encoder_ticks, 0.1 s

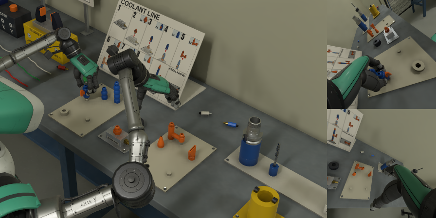R joints 115 19 -67 87 -114 102 -119, 558 -6 277, 0 0 -100, 100 0 0, 96, tips 15 -12 123, 21 106 124, 4 106 125, -13 107 122, -28 104 102. L joints 65 70 -39 73 108 -85 -65, 531 446 53, 1 0 -100, -47 88 0, 16, tips 16 -31 124, 25 -62 125, 6 -61 125, -10 -43 56, -22 -41 51. Torso joints 180. Camera -70 -1083 1249, 41 67 -62, 86 -50 3
3355,2264,1284,3039,753,3212,693,96,15,-12,123,21,106,124,4,106,125,-13,107,122,-28,104,102,2785,2850,1609,2875,3272,1076,1311,16,16,-31,124,25,-62,125,6,-61,125,-10,-43,56,-22,-41,51,180

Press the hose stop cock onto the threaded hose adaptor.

3355,2264,1284,3039,753,3212,693,96,15,-12,123,21,106,124,4,106,125,-13,107,122,-28,104,102,2813,2844,1616,2871,3263,1047,1327,1,20,-57,115,22,-48,120,6,-50,120,-10,-43,56,-21,-41,51,180
